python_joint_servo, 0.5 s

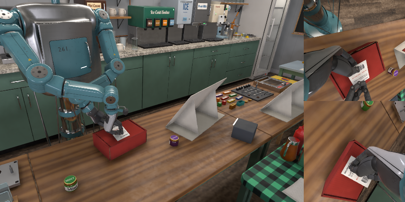R joints 54 3 -79 57 -115 75 -20, 444 33 112, 8 68 -73, -32 -68 -66, 0, tips 14 47 122, 21 50 125, 5 48 124. L joints 38 -3 -93 75 9 -103 -83, 362 41 112, 85 40 -34, 44 -17 88, 0, tips 14 -41 124, 19 -51 124, 5 -49 125. Torso joints 468. Base. Camera 1116 -528 706, -59 68 -44, 75 66 4
right.servo_j([0.950, 0.052, -1.385, 0.996, -2.012, 1.306, -0.352])
right.gripper.move(0.000)
right.move_thumb(0.014, 0.047, 0.122)
right.move_index(0.021, 0.050, 0.125)
right.move_middle(0.005, 0.048, 0.124)
left.servo_j([0.657, -0.046, -1.618, 1.315, 0.159, -1.792, -1.441])
left.gripper.move(0.000)
left.move_thumb(0.014, -0.041, 0.124)
left.move_index(0.019, -0.051, 0.124)
left.move_middle(0.005, -0.049, 0.125)
torso.move(0.468)
base.move(0.000, 0.000, 0.000)

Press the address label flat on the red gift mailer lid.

right.servo_j([0.933, 0.013, -1.392, 0.900, -2.014, 1.262, -0.399])
right.move_thumb(0.019, 0.069, 0.110)
right.move_index(0.019, 0.031, 0.115)
right.move_middle(0.005, 0.041, 0.120)
left.servo_j([0.655, -0.046, -1.621, 1.304, 0.157, -1.779, -1.442])
left.move_thumb(0.016, -0.066, 0.112)
left.move_index(0.020, -0.037, 0.117)
left.move_middle(0.005, -0.035, 0.116)
